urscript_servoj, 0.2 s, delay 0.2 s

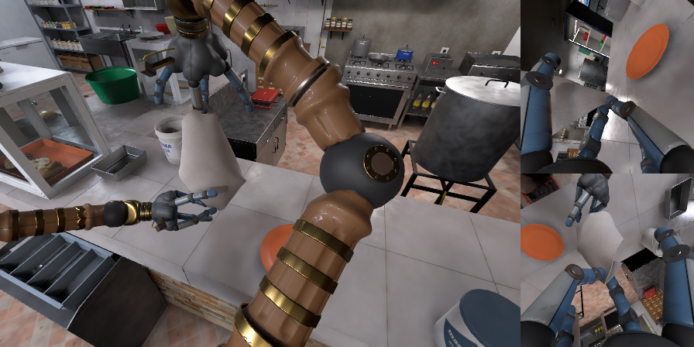R joints 69 115 -58 85 103 -105 50, 670 -472 524, 33 -5 -94, 85 -41 33, 0, tips 0 -16 178, 116 0 177, 3 3 178, -116 0 177. L joints -3 102 -125 78 -127 -34 -63, 634 -425 177, -17 -97 -17, -90 23 -37, 0, tips 0 9 183, 115 0 177, 0 -7 182, -116 0 177. Torso joints 436. Camera 88 -375 771, 70 -30 -65, -40 -92 -1
servoj([1.2057, 2.0107, -1.0067, 1.4861, 1.8027, -1.8361, 0.8810]) # right
rq_move(255) # right
set_thumb([0.000, -0.016, 0.178]) # right
set_index([0.116, 0.000, 0.177]) # right
set_middle([0.003, 0.003, 0.178]) # right
set_ring([-0.116, 0.000, 0.177]) # right
servoj([-0.0557, 1.7857, -2.1856, 1.3534, -2.2185, -0.5948, -1.1018]) # left
rq_move(255) # left
set_thumb([0.000, 0.009, 0.183]) # left
set_index([0.115, 0.000, 0.177]) # left
set_middle([0.000, -0.007, 0.182]) # left
set_ring([-0.116, 0.000, 0.177]) # left
set_torso([0.436])

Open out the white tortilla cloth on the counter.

servoj([1.2422, 1.9883, -1.0143, 1.4664, 1.7867, -1.8266, 0.8156]) # right
set_thumb([0.000, -0.006, 0.172]) # right
set_index([0.116, 0.000, 0.176]) # right
set_middle([0.000, -0.014, 0.168]) # right
servoj([0.0091, 1.8608, -2.1095, 1.4974, -2.1364, -0.3685, -1.1632]) # left
set_thumb([0.000, -0.011, 0.171]) # left
set_middle([0.000, 0.018, 0.169]) # left
